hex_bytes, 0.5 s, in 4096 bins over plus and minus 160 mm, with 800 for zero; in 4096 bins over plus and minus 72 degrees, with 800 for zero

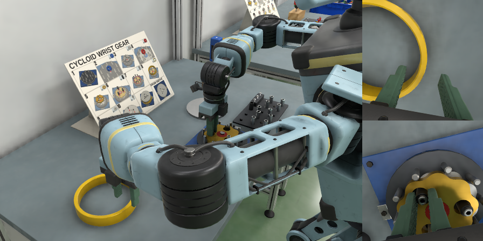R 102 628 908, 0 100 0, 54 0 84, 17. L -144 622 599, 0 100 0, 84 0 -55, 47. Base. Camera 688, 0 54 84, 100 0 0

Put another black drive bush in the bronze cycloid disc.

8007FF809800800800B5C800800800800800800926800800800
